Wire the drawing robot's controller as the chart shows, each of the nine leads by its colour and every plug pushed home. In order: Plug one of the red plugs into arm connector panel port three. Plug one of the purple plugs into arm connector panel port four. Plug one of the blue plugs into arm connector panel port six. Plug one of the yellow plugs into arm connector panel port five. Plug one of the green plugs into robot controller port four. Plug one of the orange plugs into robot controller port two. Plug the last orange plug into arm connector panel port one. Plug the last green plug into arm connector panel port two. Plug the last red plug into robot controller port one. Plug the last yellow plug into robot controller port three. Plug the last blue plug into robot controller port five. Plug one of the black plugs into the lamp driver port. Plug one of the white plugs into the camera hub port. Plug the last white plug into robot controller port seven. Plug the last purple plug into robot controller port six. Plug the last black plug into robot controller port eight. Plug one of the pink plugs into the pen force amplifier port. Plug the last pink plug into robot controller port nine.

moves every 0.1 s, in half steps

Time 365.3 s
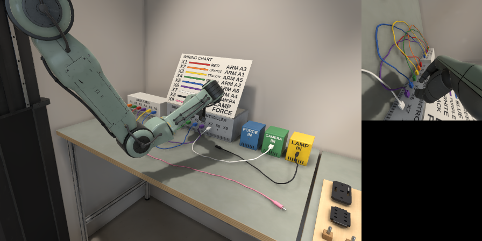C520 R522589507533572561415495553011t520535649i521578650m508553587r486548579e466577414

R472480462i499500500m500500502
R478490472m500500502
R488498483m500500501
hold
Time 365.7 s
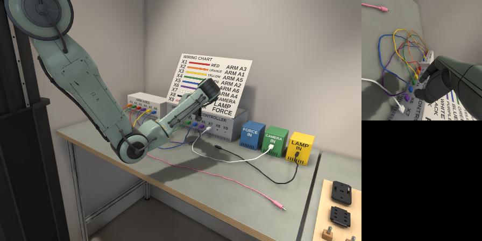C520 R518587501533572561415495552011t520535649i521578650m508552589r486548579e463580410

hold
hold
hold
Rt499495501i499507501
Rt499481503i498522503
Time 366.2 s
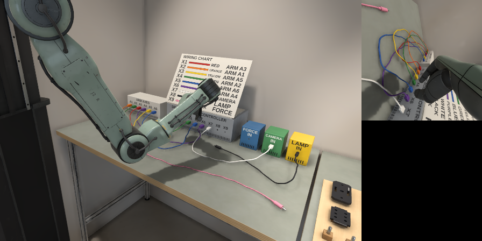C520 R518587502533572561415494552013t520534649i520579651m508552590r486548579e463580410

Rt500466501i499535500
Rt501464498i500534497
Rt501471496i501525495
Rt500484497
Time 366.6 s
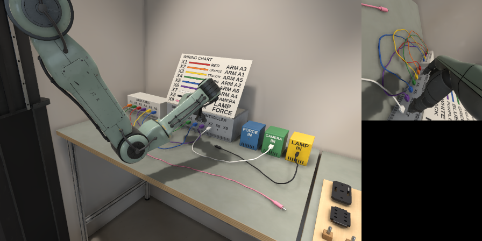C520 R518587502533572561415494552074t520494649i520620650m508553590r486548579e463580410

Ri500505499
hold
hold
R509504495501504503500t500502501i500498501
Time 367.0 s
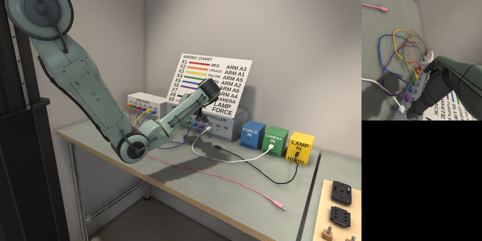C520 R518587502533572561415494552082t520487647i520624649m508553590r486548579e463580410

R518508491499508506500t500505501i500497501
R528512485498514513500t500508501i500494501
R536514482497522519500t500510501i500491501
R539516479497530525500t500509500i500490500
